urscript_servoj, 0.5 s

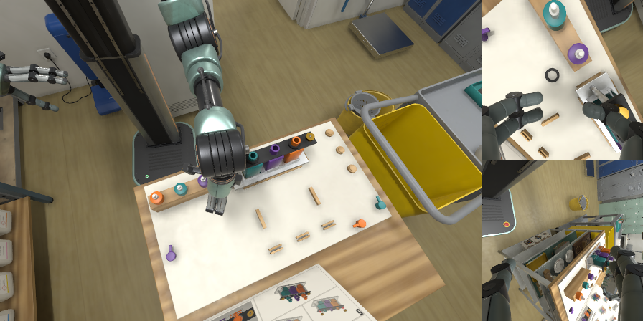R joints -42 8 136 55 -90 -83, 189 -77 196, -3 76 -65, 1 65 76, 126, tips 0 -75 146, 12 74 147, -12 74 147. L joints 19 14 84 14 -104 -26, 513 328 140, -2 -1 -100, -91 42 1, 48, tips 0 33 129, 12 -32 130, -12 -32 131. Torso joints 945. Base. Camera 660 321 692, -37 11 -92, 18 98 5
servoj([-0.7351, 0.1414, 2.3741, 0.9624, -1.5672, -1.4477]) # right
rq_move(0) # right
set_thumb([0.000, -0.075, 0.146]) # right
set_index([0.012, 0.074, 0.147]) # right
set_middle([-0.012, 0.074, 0.147]) # right
servoj([0.3389, 0.2436, 1.4610, 0.2447, -1.8192, -0.4543]) # left
rq_move(158) # left
set_thumb([0.000, 0.033, 0.129]) # left
set_index([0.012, -0.032, 0.130]) # left
set_middle([-0.012, -0.032, 0.131]) # left
set_torso([0.945])
set_base([0.000, 0.000, 0.0000])

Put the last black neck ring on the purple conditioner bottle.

servoj([-0.7359, 0.1425, 2.3742, 0.9632, -1.5662, -1.4479]) # right
servoj([0.3890, 0.1385, 1.1286, 0.1289, -1.5229, -0.6458]) # left
rq_move(159) # left
set_index([0.012, -0.032, 0.131]) # left
set_middle([-0.012, -0.031, 0.131]) # left
set_base([0.000, 0.000, -0.0001])
